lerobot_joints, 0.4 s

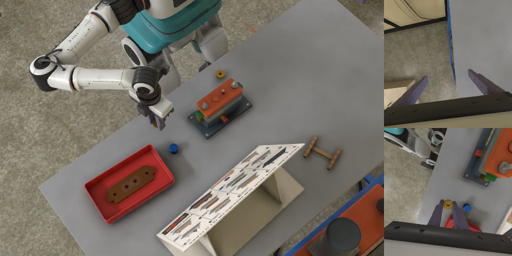R joints 116 80 -102 120 -79 99 -60, 357 -365 982, 1 0 -100, 98 18 1, 27. L joints -35 134 26 72 129 -86 4, 494 453 1059, 0 0 -100, 0 -100 0, 128. Torso joints 332. Base. Camera 1082 -727 2562, -36 24 -90, 65 76 -6
{"right_j1.pos": 116.3, "right_j2.pos": 79.6, "right_j3.pos": -102.0, "right_j4.pos": 119.8, "right_j5.pos": -79.1, "right_j6.pos": 99.4, "right_j7.pos": -59.8, "right_grip.pos": 21, "left_j1.pos": -35.1, "left_j2.pos": 134.2, "left_j3.pos": 25.7, "left_j4.pos": 72.0, "left_j5.pos": 128.7, "left_j6.pos": -85.6, "left_j7.pos": 3.9, "left_grip.pos": 100, "t1.pos": 332.0, "forward.pos": 0.0, "left.pos": 0.0, "turn_left.pos": 0.0}

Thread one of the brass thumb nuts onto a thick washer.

{"right_j1.pos": 118.5, "right_j2.pos": 77.8, "right_j3.pos": -97.8, "right_j4.pos": 117.4, "right_j5.pos": -75.4, "right_j6.pos": 105.1, "right_j7.pos": -76.0, "right_grip.pos": 1, "left_j1.pos": -35.1, "left_j2.pos": 134.2, "left_j3.pos": 25.7, "left_j4.pos": 72.1, "left_j5.pos": 128.7, "left_j6.pos": -85.6, "left_j7.pos": 3.9, "left_grip.pos": 100, "t1.pos": 331.8, "forward.pos": 0.0, "left.pos": 0.0, "turn_left.pos": 0.0}
